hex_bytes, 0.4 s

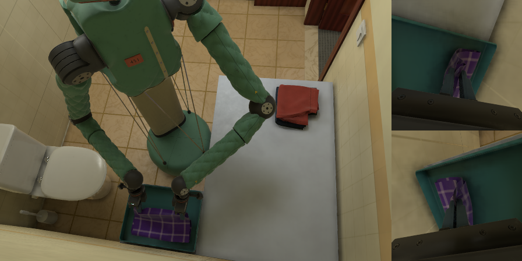R -447 1468 202, -7 85 -52, 12 53 84, 2. L -229 1470 169, -8 85 -53, -11 -53 -84, 12. Base. Camera 1547, -10 92 38, 99 11 0

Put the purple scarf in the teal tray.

8049C485782E7FC800F637FC66F85E7ED80E80BF0C800800800
